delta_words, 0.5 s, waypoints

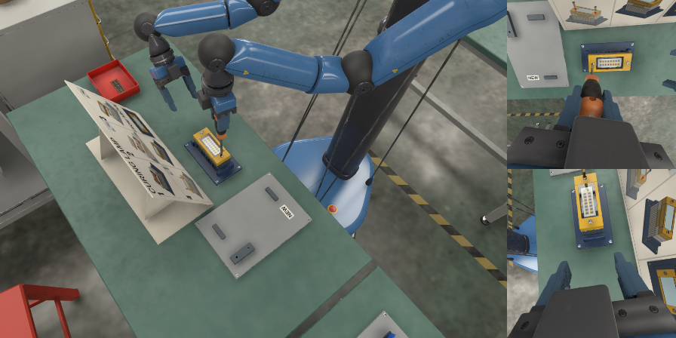R -165 872 705, 37 82 -44, -76 0 -65, 68. L -45 750 548, 0 100 -1, -43 1 90, 31. Base. Camera 1824, 5 88 48, 100 -5 0

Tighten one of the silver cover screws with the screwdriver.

R right 0 tipaway 0 L left 1 cw 6 close 30 B500500500
